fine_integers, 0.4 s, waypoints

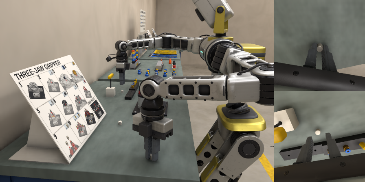R 520 -287 921, 0 0 -100, -1 -100 0, 30. L 291 451 875, 0 0 -100, -86 51 0, 13. Base. Camera 242 1135 1257, 13 -96 -26, -99 -13 0
51953,-28664,92125,31379,-190,21,3003,29073,45106,87526,-15512,27302,-66,1293,0,0,0

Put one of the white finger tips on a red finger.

51954,-28666,92126,31379,-191,21,3003,29210,44366,90232,-15514,27302,-62,5,0,0,0
